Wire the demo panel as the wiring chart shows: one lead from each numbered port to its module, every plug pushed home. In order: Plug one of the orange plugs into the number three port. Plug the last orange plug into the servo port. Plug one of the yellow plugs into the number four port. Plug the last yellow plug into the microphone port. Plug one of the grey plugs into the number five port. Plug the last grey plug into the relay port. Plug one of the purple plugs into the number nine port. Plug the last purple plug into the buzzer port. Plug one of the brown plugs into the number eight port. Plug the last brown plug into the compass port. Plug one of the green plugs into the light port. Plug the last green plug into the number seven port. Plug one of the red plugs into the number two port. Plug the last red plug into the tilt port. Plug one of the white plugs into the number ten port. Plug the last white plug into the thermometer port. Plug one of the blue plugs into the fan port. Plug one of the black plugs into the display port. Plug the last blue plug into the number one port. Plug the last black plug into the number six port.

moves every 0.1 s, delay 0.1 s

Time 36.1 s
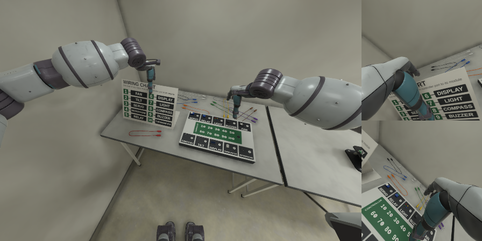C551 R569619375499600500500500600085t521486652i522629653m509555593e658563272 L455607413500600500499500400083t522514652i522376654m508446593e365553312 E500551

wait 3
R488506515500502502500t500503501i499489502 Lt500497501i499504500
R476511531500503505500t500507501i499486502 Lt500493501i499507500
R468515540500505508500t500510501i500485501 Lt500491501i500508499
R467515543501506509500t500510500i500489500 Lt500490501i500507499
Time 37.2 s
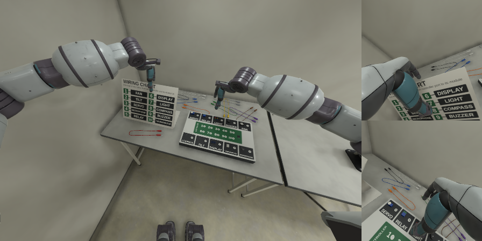C551 R550628398482598501512501599056t522503653i521604653m509555593e643575290 L456607413500600500499500400058t522497653i521391654m508446593e365553312 E500551

R468519541503509513500t500510494i503491486 Lt500491494i502510485
R468520541504509513500t501511485i502492491 Lt501489486i502509485
R468521541505509513500t502511482i501491497e468526517 Lt502490483i502509491
R469524539505509513500t501508487i501490500e467527515 Lt502493486i502509496
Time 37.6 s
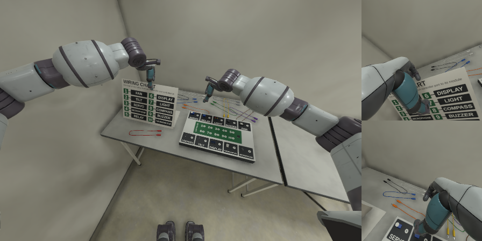C551 R537634415465593507523501597035t522517647i525591636m509555593e631585300 L456607413500600500499500400036t522483647i524407639m508446593e365553312 E500551

R472528536506509513500t501508494i501495500e467529512 Lt501493493i501510500
R474535533506509512500t501509498i501495499 Lt500492497i501505500
R480542527506509511500t500508499 Lt500490499i501505500
R485548519506508510500t500504500i500497500
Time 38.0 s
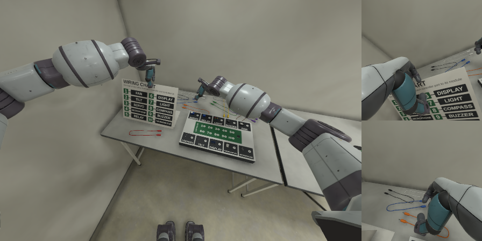C551 R524645431450585517534501594019t524529634i526582635m509555593e617596306 L456607413500600500499500400021t524473634i526417636m508446593e365553313 E500551

R492554510505507509500t500502500e476537489
R496555504505506508500t500502500e479534486 Lt500499500
R500548501504505505500t500503500e483528487 Lt500499500
R500539499503503503500t500500499i500499499 Lt500498500
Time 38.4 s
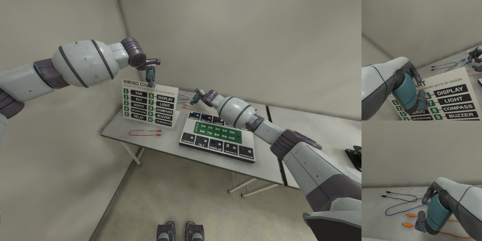C551 R519665437442577526542501591013t524534633i526579635m509555593e607609303 L456607413500600500499500400012t524466633i526420635m508446593e365553312 E500551

R500524499t501503498i501496498m500500498 Lt500500499i500502500
R499512499t500502500i500501500m500499500 Lt500497499i500505499m500500498
Rt500502500i500499500 Lt500501500i499500500m500499500
Rt499501501i499502501m500500501 Lt500499501i500498500m500500501
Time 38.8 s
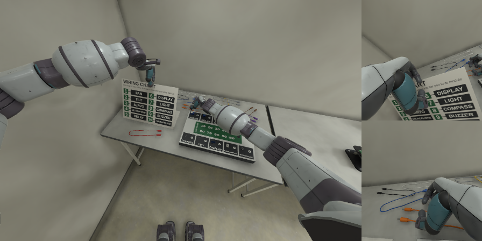C551 R519675437440574530544500590009t525537632i527577634m509554592e603615301 L456607413500600500499500400010t524464632i526422635m508446592e365553312 E500551

Lm500500501
hold
Lt500499500
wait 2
R486503510500498500500
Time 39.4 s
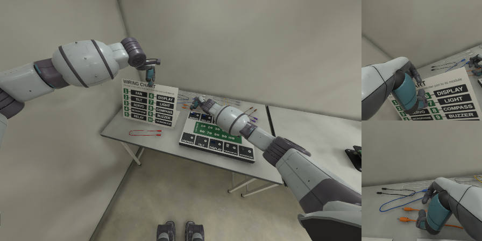C551 R519676437440574530544500590009t524537633i526579635m509554593e602616301 L456607413500600500499500400009t524463633i526420635m508446593e365553312 E500551

R473506519500497500500
R466508522500496500500
R473510518
R483512512500499500500e477497513
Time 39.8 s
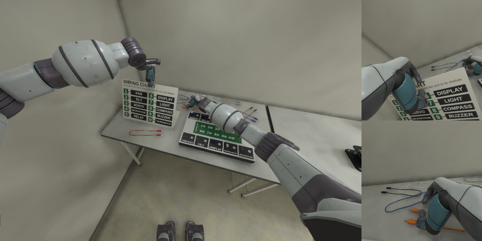C551 R510678443439574527541500591009t524537633i526579635m509554593e593615307 L456607413500600500499500400009t524463633i526420635m508446593e365553313 E500551

R494513506
R503509506
R506506508
R507506512t499499500
